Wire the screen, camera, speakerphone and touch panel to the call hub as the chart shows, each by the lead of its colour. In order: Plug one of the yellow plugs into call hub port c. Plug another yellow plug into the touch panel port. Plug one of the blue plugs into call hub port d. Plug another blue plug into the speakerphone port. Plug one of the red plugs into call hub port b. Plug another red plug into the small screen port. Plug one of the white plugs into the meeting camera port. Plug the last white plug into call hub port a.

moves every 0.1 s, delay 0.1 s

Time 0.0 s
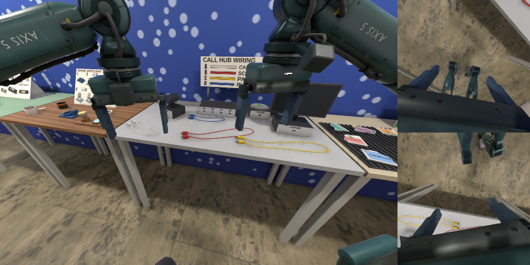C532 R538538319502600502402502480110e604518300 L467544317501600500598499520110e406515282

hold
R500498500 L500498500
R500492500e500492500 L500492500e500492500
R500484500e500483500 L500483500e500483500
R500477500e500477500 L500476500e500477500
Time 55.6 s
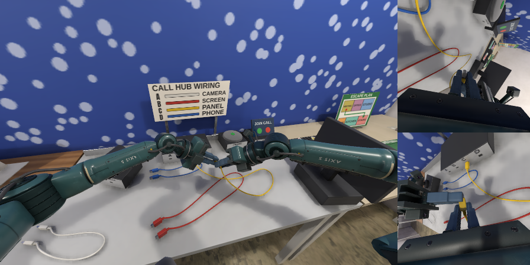C532 R521596341432567529572558537014e621550287 L519594346581555520550417525011e416566290

L500500500500501500500
hold
hold
L500500500500500500514
L500500500500500500510
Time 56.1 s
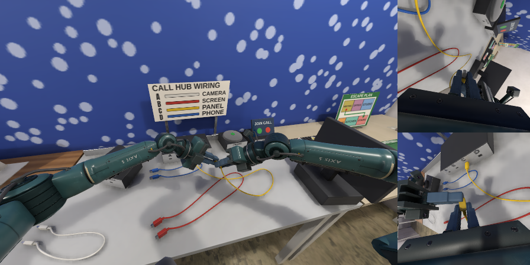C532 R521596341432567529573558536013e621550287 L519594346581555520551417525011e416566290

hold
hold
hold
hold
L491494497
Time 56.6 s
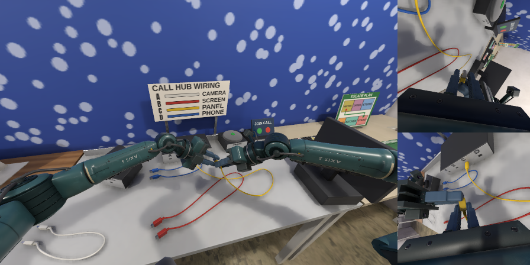C532 R521596341432567529573558537013e621550287 L519594346581555520551417525021e416566290

L481488495
L469484495498496501500
L464485496495492503500
L466491499492489505500
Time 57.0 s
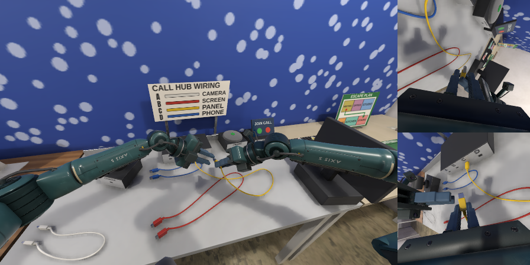C532 R521596341432567529572558537013e621550287 L512590344580556521550418526021e409564288

R502500501 L473497501490487505500
R508501505500501499500 L477502502490486505500
R516503510501502497500 L479503502490485505500
R525506515502502494500 L480504502490486506500
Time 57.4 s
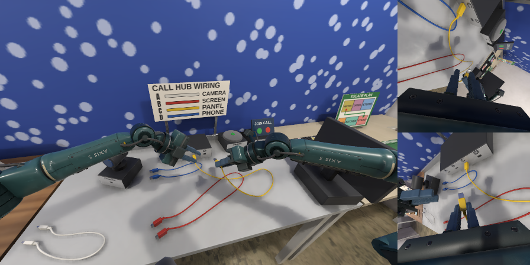C532 R522596341432567529573558536013e622550286 L500588345572564527549426546021e401557284

R533508520503503492500 L481505503490486506500
R537509521503503492500 L482506503490486506500
R539509521502504492500 L482505502490485505500
R539509522503504492500 L481505502490485505500
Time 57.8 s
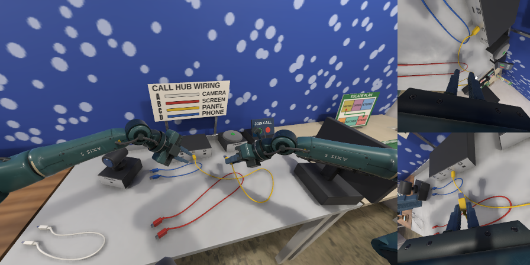C532 R535599349440572534579549536013e624549283 L492590346560574531543438566021e400552284

R539508523503503492500 L481505501490486505500e500487501
R539508523503503491500 L480505502489486506500
R538507522503504491500 L480504503490486506500
R538507521503504492500 L481505503490485506500
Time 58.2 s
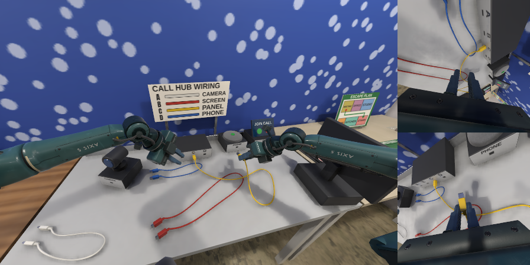C532 R552603358451577540586538533013e625549280 L484592347547583531531452582021e399548284

R539507521503504492500 L482505502490485505500
R539508522503503492500 L483505501490486505500
R538507523503503491500 L482505501490486506500
R537508523503504491500 L482504501490486506500
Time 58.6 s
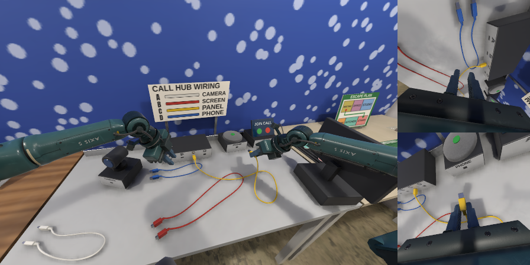C532 R568607367462581545592526530013e626549279 L476594348534590527515467593021e400545285

R537508522503504492500 L482504501490486505500
R538508522503503492500 L481505501490485505500
R538508523503503492500 L480506501490485506500
R537509523503504492500e495500510 L480508501490486506500
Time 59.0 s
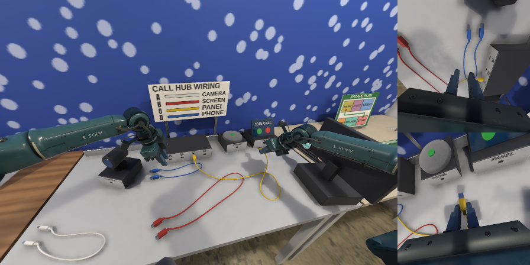C532 R584610377474583550596514526013e625550281 L468596349522596519497482598021e402543286

R535510524503503493500 L478511502490486505500
R531511527502502495500 L475519503490487505500
R525515528501502496500 L474527503492488505500
R519516527 L477533505495493503500
